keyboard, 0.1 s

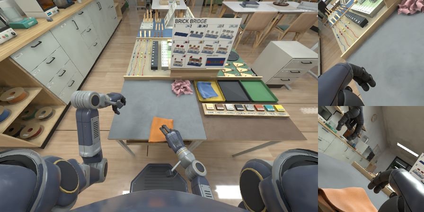R 34 601 224, -33 73 60, -35 -68 64, 69, tips 15 4 125, 24 88 125, 7 89 125, -10 40 66, -22 39 60. L -220 501 345, 0 100 0, -20 0 -98, 50, tips 15 -14 125, 24 -79 125, 6 -80 125, -10 -40 66, -21 -39 60. Base. Head 0 54. Camera 644, 0 81 58, 100 0 0

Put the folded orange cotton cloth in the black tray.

R> f1 s1 x10
